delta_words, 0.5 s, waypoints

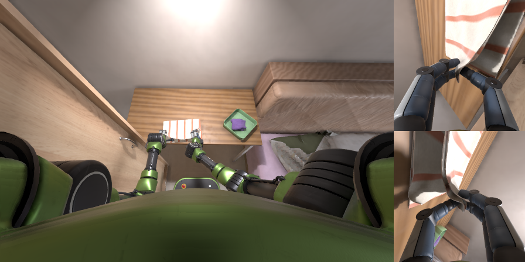R -6 942 409, -6 40 91, -51 -80 31, 0, tips 0 -6 141, 12 7 144, -12 6 144. L -237 941 393, -4 67 74, 5 74 -67, 0, tips 0 5 141, 12 -7 144, -12 -7 144. Base. Head 0 66. Camera 1789, 0 91 41, 100 0 0

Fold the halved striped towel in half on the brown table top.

R right 1 down 1 near 2 tipnear 4 cw 4 tipleft 6t500515492i500488494m500487494 L down 4 near 5 ccw 1t500485492i500513494m500513494 B500500500 E500500
